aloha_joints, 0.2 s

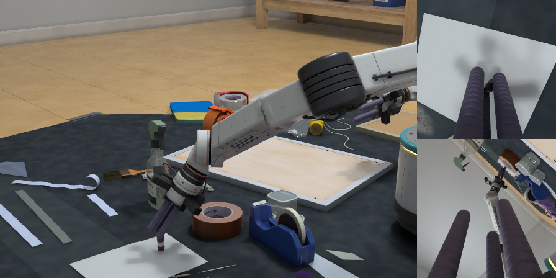R joints 71 59 79 118 11 -21 152, 504 9 229, 17 97 -17, -3 -17 -99, 40. L joints 119 89 29 91 -114 -53 -115, 508 741 60, 30 43 -85, 46 -85 -26, 15. Torso joints 30. Camera -656 1520 753, 74 -60 -31, -63 -78 -1
[2.084, 1.555, 0.497, 1.583, -1.990, -0.925, -2.016, 0.13, 1.239, 1.024, 1.371, 2.054, 0.200, -0.367, 2.661, 0.35, 0.030]

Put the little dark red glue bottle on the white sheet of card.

[2.074, 1.542, 0.488, 1.577, -1.995, -0.906, -2.006, 0.00, 1.238, 1.024, 1.372, 2.054, 0.200, -0.367, 2.661, 0.35, 0.030]
